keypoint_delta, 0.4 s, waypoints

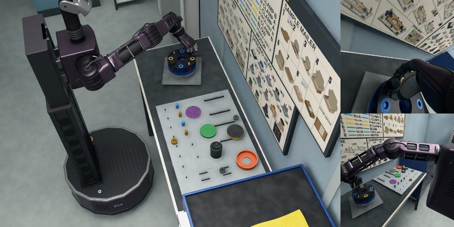R 3 1464 1565, 0 100 0, 85 0 -52, 34, tips 13 16 105, 20 63 105, 5 62 105, -8 34 56, -18 33 49. Base. Camera 1577, -5 78 62, 100 7 0

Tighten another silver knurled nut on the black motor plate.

R500499501497501468504501531t500500500i500501500m500500500r500500500l500500500 B500500500
